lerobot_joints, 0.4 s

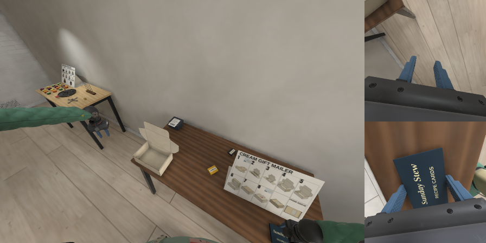R joints 55 89 -129 122 -152 36 -2, 216 -544 13, 0 0 -100, -94 34 0, 85. L joints 96 64 -126 91 -87 59 -135, 747 573 233, 0 0 -100, -34 94 0, 39. Torso joints 939. Base. Head 0 41. Camera 144 0 905, 75 0 -66, 0 -100 0
{"right_j1.pos": 54.9, "right_j2.pos": 88.7, "right_j3.pos": -128.6, "right_j4.pos": 121.8, "right_j5.pos": -151.9, "right_j6.pos": 36.0, "right_j7.pos": -2.4, "right_grip.pos": 77, "left_j1.pos": 96.4, "left_j2.pos": 64.4, "left_j3.pos": -126.2, "left_j4.pos": 90.6, "left_j5.pos": -87.5, "left_j6.pos": 59.4, "left_j7.pos": -135.4, "left_grip.pos": 36, "t1.pos": 938.5, "forward.pos": 0.0, "left.pos": 0.0, "turn_left.pos": 0.0, "pan.pos": 0.0, "tilt.pos": 41.3}

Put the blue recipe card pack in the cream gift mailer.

{"right_j1.pos": 55.3, "right_j2.pos": 90.3, "right_j3.pos": -127.9, "right_j4.pos": 123.2, "right_j5.pos": -150.4, "right_j6.pos": 36.8, "right_j7.pos": -4.5, "right_grip.pos": 71, "left_j1.pos": 96.4, "left_j2.pos": 64.5, "left_j3.pos": -126.2, "left_j4.pos": 90.6, "left_j5.pos": -87.5, "left_j6.pos": 59.4, "left_j7.pos": -135.4, "left_grip.pos": 36, "t1.pos": 938.7, "forward.pos": -0.1, "left.pos": 0.0, "turn_left.pos": 0.0, "pan.pos": 0.0, "tilt.pos": 41.3}
